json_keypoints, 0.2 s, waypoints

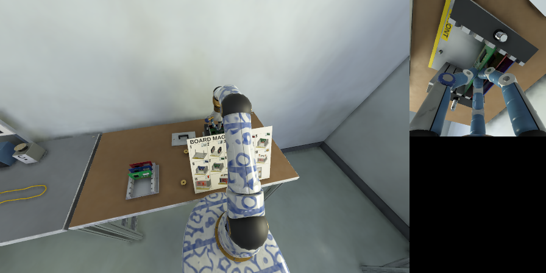R 627 -106 941, -1 -1 -100, 100 -9 -1, 0, tips 0 -8 147, 6 4 146, -5 4 146. Base. Camera 15 132 1595, 64 -16 -75, -24 -97 0
{"arm": {"points": [629.0, -104.4, 1060.5, 617.5, -104.8, 940.7, 637.4, -106.6, 940.4], "thumb": [0.0, -8.4, 146.9], "index": [6.0, 3.7, 146.1], "middle": [-5.0, 3.9, 146.4]}, "base": [0.0, 0.0, 0.000]}

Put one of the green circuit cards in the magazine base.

{"arm": {"points": [630.1, -104.5, 1060.3, 617.8, -105.0, 940.5, 639.3, -106.8, 940.2], "thumb": [0.0, -10.2, 147.2], "index": [7.8, 4.7, 146.2], "middle": [-6.9, 4.9, 146.5]}, "base": [0.1, -0.1, 0.000]}
